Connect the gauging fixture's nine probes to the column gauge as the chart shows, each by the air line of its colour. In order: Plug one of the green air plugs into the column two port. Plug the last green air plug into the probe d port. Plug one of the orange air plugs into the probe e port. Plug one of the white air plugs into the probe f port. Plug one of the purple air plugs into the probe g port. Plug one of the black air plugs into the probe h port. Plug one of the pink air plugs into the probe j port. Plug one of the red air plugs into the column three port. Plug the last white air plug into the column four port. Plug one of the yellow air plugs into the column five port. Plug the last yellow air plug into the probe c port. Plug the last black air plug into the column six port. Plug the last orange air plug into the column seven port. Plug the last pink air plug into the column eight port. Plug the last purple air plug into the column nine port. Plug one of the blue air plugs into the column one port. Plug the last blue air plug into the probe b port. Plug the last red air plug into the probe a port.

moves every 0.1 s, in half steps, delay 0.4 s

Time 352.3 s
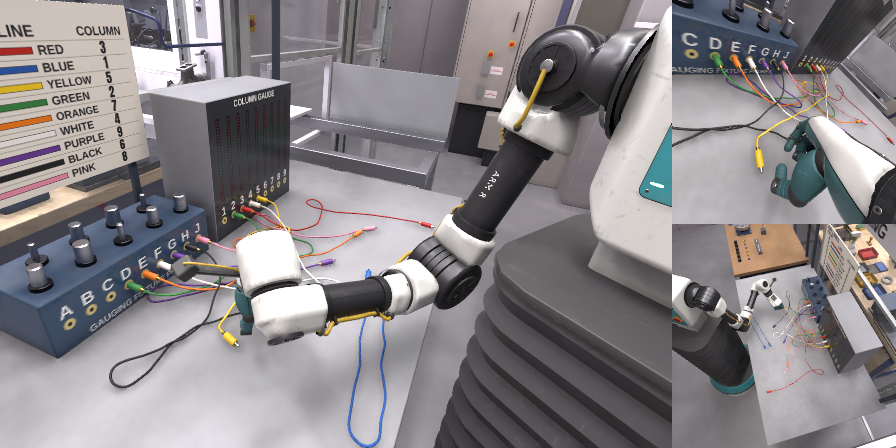C529 R471616366489599498478500598010t518529606i518565608m507544574r490541566l478539560e554589373

R492490503495460507500
R491492505495458507500
R490492504495458507500
R490494504495460507500
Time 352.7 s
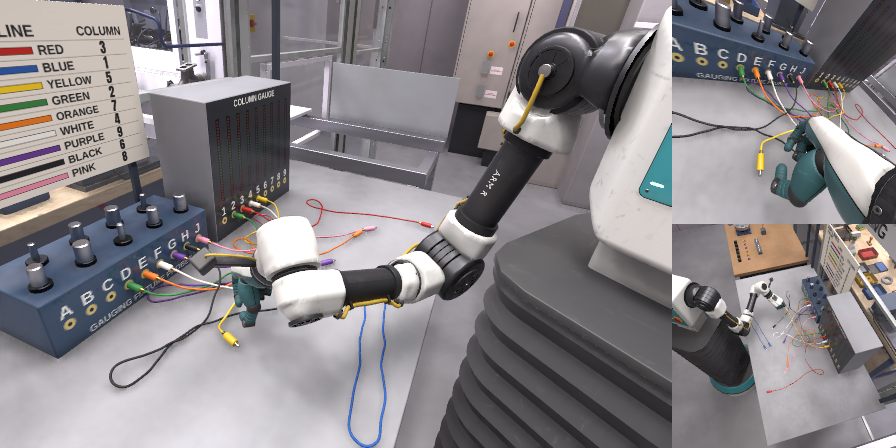C529 R470613367486599493455500589010t518529606i518565608m507544574r490541566l478539560e558590380

R487494505495460507500
R487494505494460504500
R487494505494460504500
R487494505492460503500
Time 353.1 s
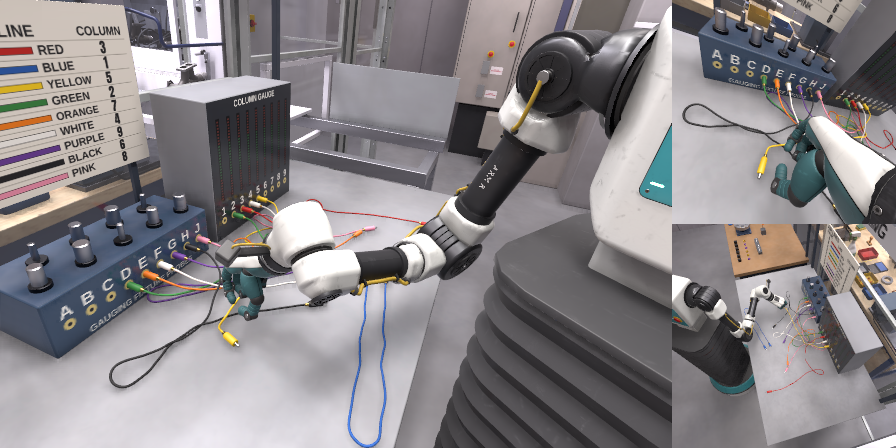C529 R468612368485598486432500573010t518529606i518565608m507544574r490541566l478539560e560588393

R487496505492460503500
R487496505492460503500
R485496505492460503500
R485496505492460503500
